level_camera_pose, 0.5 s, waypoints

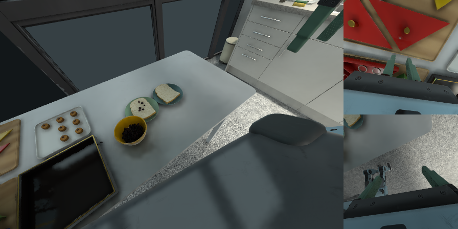R 317 111 288, 0 100 0, 89 0 45, 110. L -655 375 15, 0 100 0, 80 0 61, 29. Base. Camera 443, 0 81 58, 100 0 0
R579528322500600500589500545110 L336594254500600500580500561029 B500500500

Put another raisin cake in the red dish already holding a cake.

L358594297500600500580499560029
